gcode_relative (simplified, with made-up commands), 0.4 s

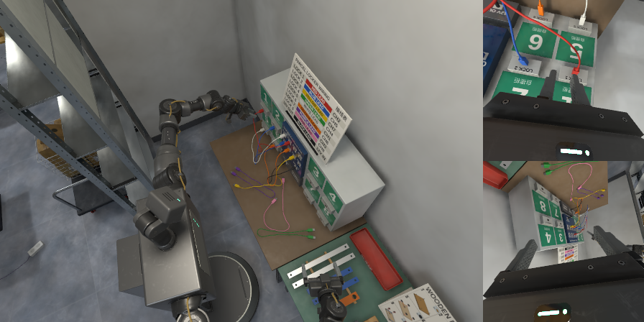R 540 -171 400, 18 80 -57, -98 22 0, 110. L 522 718 293, 67 6 -74, -11 99 -1, 28. Base. Camera 308 -339 1643, 5 50 -86, 96 -26 -10

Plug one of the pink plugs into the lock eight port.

T2 G91 G1 X-29.7 Y-88.5 Z-1.3 A0.5 B-2.3 C-8.7 S24.8
